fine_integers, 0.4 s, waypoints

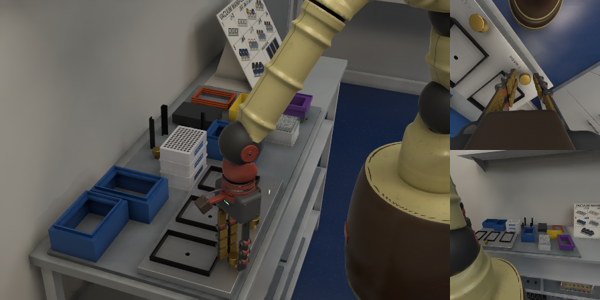R 474 236 926, 0 0 -100, -65 76 0, 39. Base. Camera 443 1133 1752, 5 -84 -53, -100 -8 3
47361,23600,92579,10788,-29503,64,3923,0,0,0

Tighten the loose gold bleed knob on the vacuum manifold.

47456,23576,92728,12890,-28678,56,3925,1,4,1
